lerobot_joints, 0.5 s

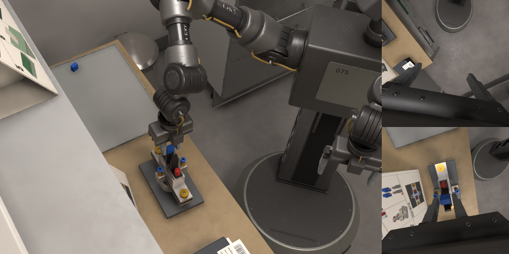R joints -20 132 12 117 -59 28 94, 411 -473 193, 0 0 -100, -68 73 0, 31. L joints 150 -7 -124 89 -46 60 -168, 457 -20 342, 0 0 -100, 0 100 0, 110. Torso joints 706. Base. Camera 1225 -267 1502, -56 -11 -82, -25 97 5
{"right_j1.pos": -20.4, "right_j2.pos": 132.0, "right_j3.pos": 12.0, "right_j4.pos": 117.0, "right_j5.pos": -58.7, "right_j6.pos": 28.1, "right_j7.pos": 94.2, "right_grip.pos": 29, "left_j1.pos": 149.8, "left_j2.pos": -7.0, "left_j3.pos": -124.2, "left_j4.pos": 88.7, "left_j5.pos": -45.7, "left_j6.pos": 60.0, "left_j7.pos": -168.2, "left_grip.pos": 100, "t1.pos": 705.6, "forward.pos": 0.0, "left.pos": 0.0, "turn_left.pos": 0.0}

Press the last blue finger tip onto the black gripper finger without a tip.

{"right_j1.pos": -8.1, "right_j2.pos": 130.0, "right_j3.pos": 3.8, "right_j4.pos": 115.3, "right_j5.pos": -65.2, "right_j6.pos": 32.5, "right_j7.pos": 82.2, "right_grip.pos": 33, "left_j1.pos": 149.8, "left_j2.pos": -7.3, "left_j3.pos": -124.2, "left_j4.pos": 88.4, "left_j5.pos": -45.7, "left_j6.pos": 60.2, "left_j7.pos": -168.2, "left_grip.pos": 100, "t1.pos": 705.4, "forward.pos": 0.0, "left.pos": 0.1, "turn_left.pos": 0.0}
